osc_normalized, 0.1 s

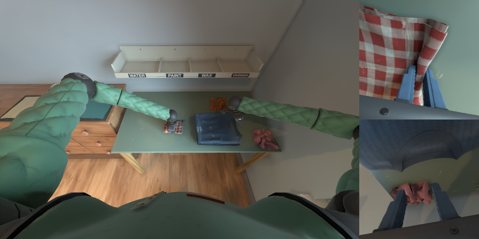R 659 -431 926, 0 -47 -88, 100 0 0, 41. L 669 53 775, 3 -1 -100, -99 14 -3, 14. Base. Head 0 52. Camera 140 -4 1621, 61 0 -79, 0 -100 0

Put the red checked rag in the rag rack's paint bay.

[0.000, 0.000, 0.000, 0.000, 0.000, 0.000, 0.25, 0.002, -0.001, 0.010, -0.001, -0.011, -0.002, 0.86, 0.000, 0.000, 0.000, 0.000, 0.000]
